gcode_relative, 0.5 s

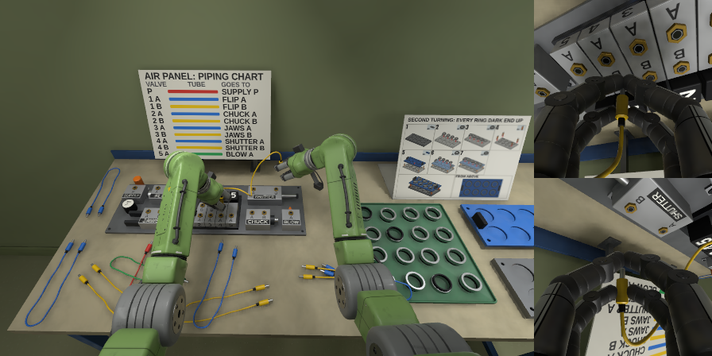R 726 -56 156, 51 46 -73, -67 74 0, 0, tips 19 -4 147, 18 7 148, -18 10 147, -18 -13 147. L 648 157 84, 34 -16 -93, 43 90 0, 0, tips 18 6 146, 18 -6 146, -18 -12 147, -18 11 147. Base. Head 0 46. Camera 116 0 744, 70 0 -72, 0 -100 0

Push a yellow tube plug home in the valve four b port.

T2 G91 G1 X-0.2 Y0.3 Z-8.7
